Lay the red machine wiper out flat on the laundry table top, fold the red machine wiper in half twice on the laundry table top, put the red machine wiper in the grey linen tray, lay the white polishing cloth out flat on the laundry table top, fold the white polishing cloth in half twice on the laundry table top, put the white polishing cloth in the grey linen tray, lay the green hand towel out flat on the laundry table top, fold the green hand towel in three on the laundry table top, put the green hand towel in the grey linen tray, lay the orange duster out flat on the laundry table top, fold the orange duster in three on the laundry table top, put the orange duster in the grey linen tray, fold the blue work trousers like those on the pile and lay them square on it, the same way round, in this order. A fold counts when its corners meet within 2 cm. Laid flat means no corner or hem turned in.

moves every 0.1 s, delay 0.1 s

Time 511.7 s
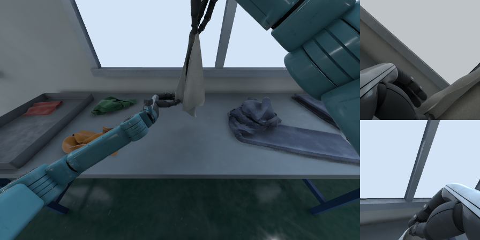C540 R513505370484587546568476569000t515543625i522549625m505548624e553508293 L494566365588509547547500412023t515473624i521434625m504437625e408582280 E500540

L501500497t500496500i500505500m500505500
Lt500496500i500505500
L501499498t500497500i500505500m500504500
L501499498t500496500i500505500m500505500
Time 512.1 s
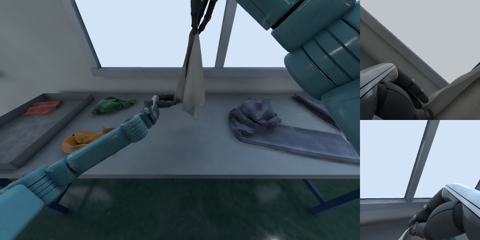C540 R513505370484587546568476569000t515543625i522549625m505548624e553508293 L495566364588509547547500412008t515464624i521441626m504442625e408582280 E500540

L501500497t500495500i500505500m500505500
L501500498t500495500i500506500m500505500
Lt500495500i500506500m500505500
Lt500495500i500506499m500505500
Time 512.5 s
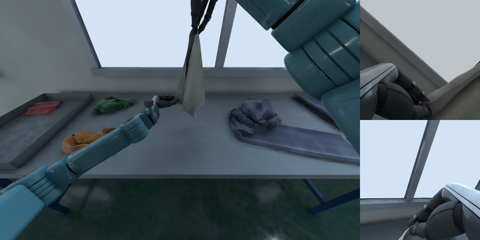C540 R513505370484587546568476569000t515543625i522549625m505548624e553508294 L495566363588509547547500412000t515460625i521446626m504448625e408582280 E500540

Lt500494500i500507498m500505500
Li500506498m500502499
Lt501485494i499511496m501505497
Lt502472489i497520492m501510495
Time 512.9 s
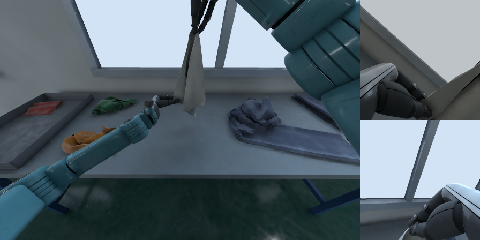C540 R513505370484587546568476569000t515543625i522549625m505548624e553508293 L495566363588509547547500412000t515460626i522447626m504451626e408582280 E500540

Lt503465484i497524489m501513494
Lt503466485m501512494
hold
hold
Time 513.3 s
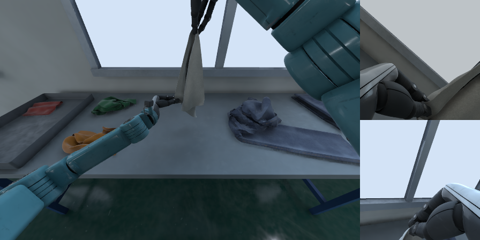C540 R513505370484587546568476569000t515543625i522549625m505548624e553508293 L495566363588509547547500412000t515458626i521450626m505452626e408582280 E500540

hold
hold
hold
hold
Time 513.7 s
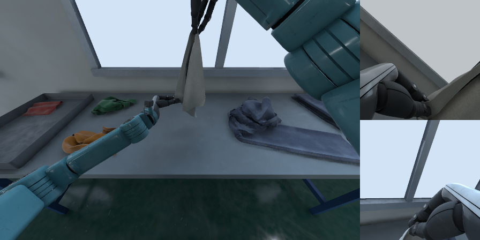C540 R513505370484587546568476569000t515543625i522549625m505548624e553508293 L495566363588509547547500412000t515458626i521449626m505452626e408582280 E500540

hold
hold
hold
hold
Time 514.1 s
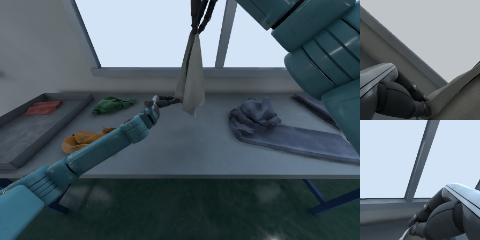C540 R513505370484587546568476569000t515543625i522549625m505548624e553508293 L495566363588509547547500412000t515458626i521449626m505452626e408582280 E500540

hold
R505502499500495499500 L493496499501502506500e487486503
R510505497501491498500 L486492498503504512500e476474504
R514507496502489497500 L483489498503505514500
R513507496502488497500 L484489498503505514500
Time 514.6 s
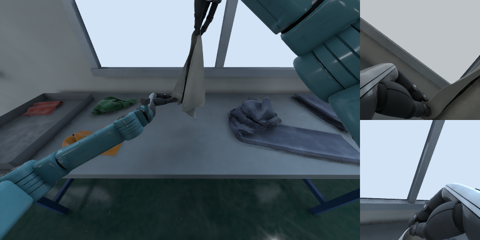C540 R516506369482587546560473575000t515543625i522549625m505549624e562511295 L491563363588519544543509410000t515458626i521449626m505452626e401574281 E500540

R512506496501488497500 L484488499503505515500
R511507496501489498500 L485488499503505515500
R511508496501489498500 L485487499503505514500
R511508496501488497500 L486487498503505514500
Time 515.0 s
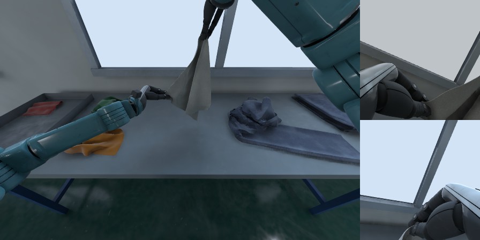C540 R520509368478587545547469583000t514543624i522549625m505549624e571515296 L485560362586533539535520408000t515458626i521450626m505452626e394565281 E500540

R510508496501488497500 L487486498503505515500i497522489
R509509496502488497500 L487486498503505515500
R508511496502488498500 L488485499503505514500e490466497
R508511496501489498500 L490485499503505514500
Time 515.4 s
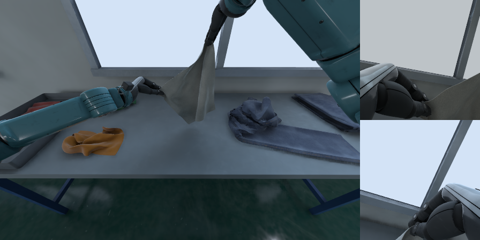C540 R524513366474586543529465589000t514543624i522549625m505549625e584523295 L479554361579551535521531407000t515458626i522450626m505452626e388549279 E500540

R508510496501489497500 L491484498503505514500
R506510496501488497500 L491484498503505515500
R506511496501488497500 L491484498503504515500
R506512496502488497500e519510493 L491484498502504515500
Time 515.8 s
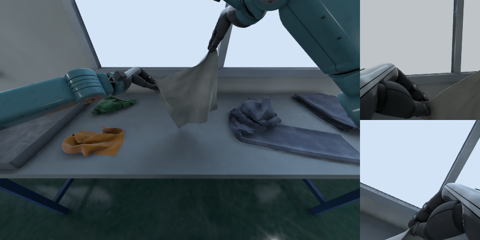C540 R527518364471587539512462592000t514544624i522549625m505549625e591528293 L474548360569565533508538408000t515458625i522450626m505452626e386537278 E500540

R505512495502488498500 L492483499502505514500
R504513495501488498500 L493482499503505514500
R503513496501488497500 L494483498503505515500
R503513496502489497500 L494483498503505515500
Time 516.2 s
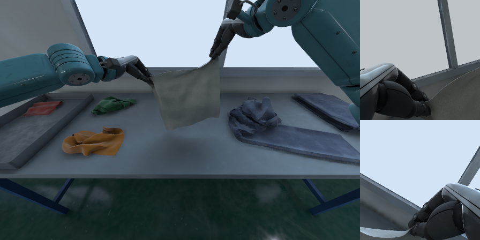C540 R529523362467587536495460592000t513544624i522548625m505550625e598532290 L471541360556577531493542409000t515457625i522450626m505452626e386528277 E500540

R501513495502489498500 L496483498503505515500e504478498
R500513495501488498500 L497482498503505514500
R500514496501488497500t505528486 L498482499503505514500
R500513497502489497500 L499484499503504514500
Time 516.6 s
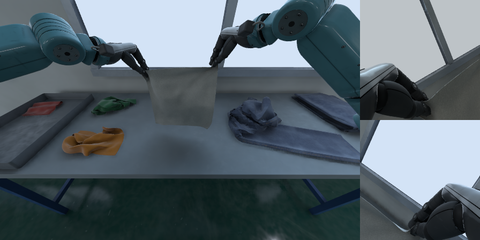C540 R529528360465588533480458589000t513544624i522548625m505550625e601536289 L469535359544584531480543412000t515457625i522450626m505452626e387521276 E500540

R500508498501493498500 L500490499502503509500
R500502499
L499499500
hold
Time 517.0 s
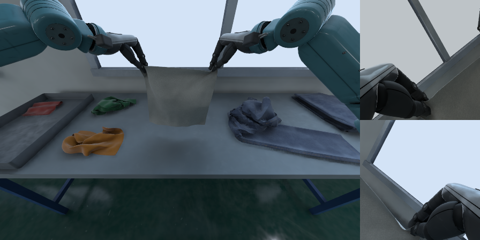C540 R529531359465588531472458586000t513544624i522548625m505550625e603539288 L468532359536588532472542414000t515457625i522450626m505452626e390517277 E500540

hold
hold
hold
hold
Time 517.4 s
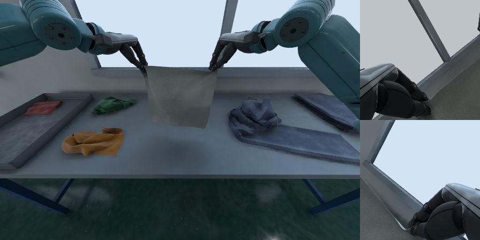C540 R529531359465588531472458586000t513544624i522548625m505550625e603539288 L468531359536588532472542414000t515457625i522450626m505452626e390517277 E500540

hold
hold
hold
hold
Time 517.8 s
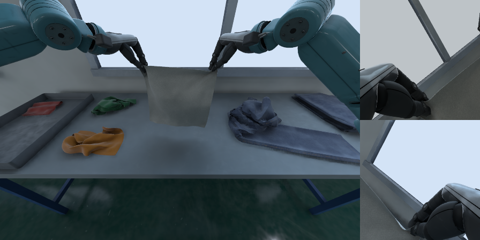C540 R529531359465588531472458586000t513544624i522548625m505550625e603539288 L468531359536588532472542414000t515457625i522450626m505452626e390517277 E500540

hold
hold
hold
hold
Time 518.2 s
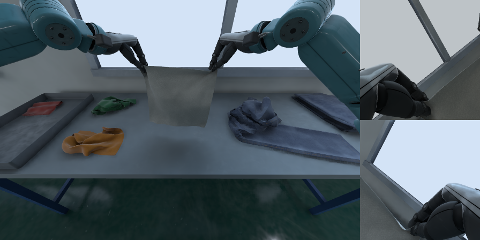C540 R529531359465588531472458586000t513544624i522548625m505550625e603539288 L468531359536588532472542414000t515457625i522450626m505452626e390517277 E500540

hold
hold
hold
hold
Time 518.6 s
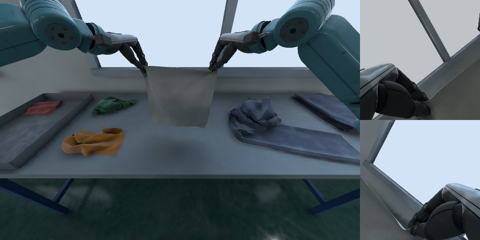C540 R529531359465588531472458586000t513544624i522548625m505550625e603539288 L468531359536588532472542414000t515457625i522450626m505452626e390517277 E500540

hold
hold
hold
hold
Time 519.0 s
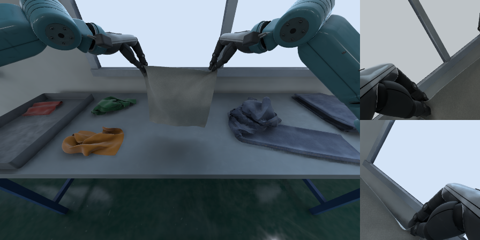C540 R529531359465588531472458586000t513544624i522548625m505550625e603539288 L468531359536588532472542414000t515457625i522450626m505452626e390517277 E500540

hold
hold
hold
hold
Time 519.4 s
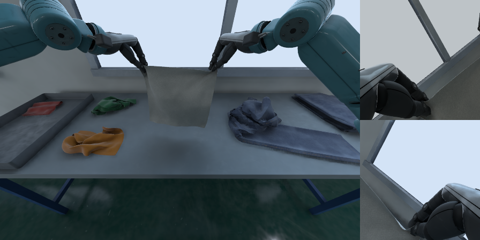C540 R529531359465588531472458586000t513544624i522548625m505550625e603539288 L468531359536588532472542414000t515457625i522450626m505452626e390517277 E500540

hold
hold
hold
hold
hold
